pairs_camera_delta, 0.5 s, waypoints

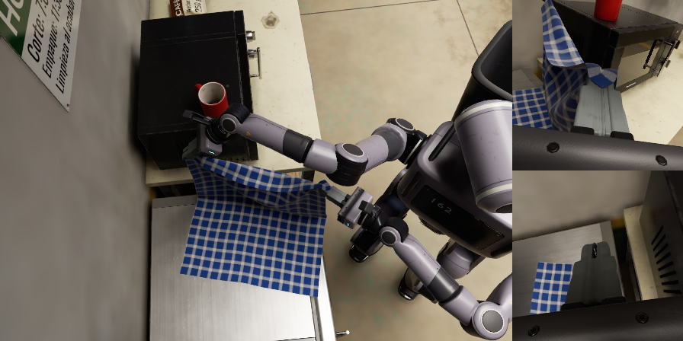R -185 -49 1169, -64 37 67, -6 -89 44, 3. L 184 49 1140, -77 -51 38, 62 -73 29, 2. Camera 2242, -6 -41 -91

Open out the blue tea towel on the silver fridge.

R: position x=+1 y=-16 z=-8 rotation rx=+0.4 ry=+0.5 rz=+0.3 grip=+3 | L: position x=+0 y=-15 z=-10 rotation rx=+1.0 ry=-0.5 rz=+1.8 grip=-2
